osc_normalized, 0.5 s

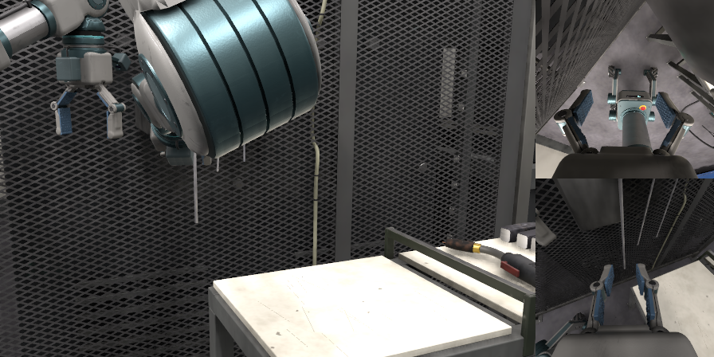R 450 -111 723, 78 40 -47, 46 -89 1, 37. L 444 81 740, 0 0 -100, 0 -100 0, 96. Camera -263 -588 861, 88 43 -20, 44 -90 0

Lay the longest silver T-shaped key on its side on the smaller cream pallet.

[0.149, 0.083, 0.017, 0.143, -0.263, 0.002, 0.23, 0.000, 0.000, 0.000, 0.000, 0.000, 0.000, -1.00]
